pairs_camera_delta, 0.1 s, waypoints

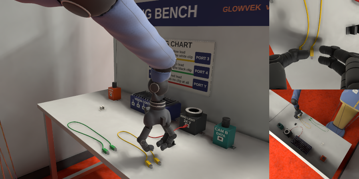R 87 239 862, 0 96 27, 90 -12 42, 23, tips 0 -23 158, 15 22 160, -15 22 160. Base. Camera 518, 1 -96 -28

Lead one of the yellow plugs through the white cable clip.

position x=-2 y=+16 z=-42 rotation rx=+0.0 ry=+13.3 rz=+3.9 grip=+1 thumb thumb_x=+0 thumb_y=-1 thumb_z=+0 index index_x=+0 index_y=+0 index_z=+0 middle middle_x=+0 middle_y=+0 middle_z=-1 | base forward=+0 left=+0 turn_left=+0.0
